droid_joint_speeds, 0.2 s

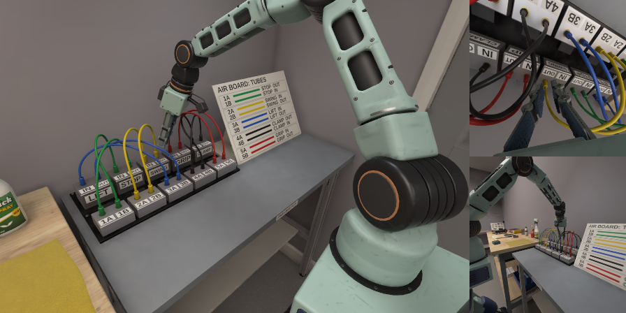R joints 33 41 39 88 -18 40 -27, 661 -20 137, 32 19 -93, -53 85 -1, 18. Torso joints 366. Base. Camera 42 395 518, 53 -67 -52, -77 -64 4

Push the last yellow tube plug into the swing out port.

[-0.33, -0.34, -0.09, -0.30, -0.01, 0.99, 0.23, 0.87, 0.000, 0.000, 0.000, 0.00]
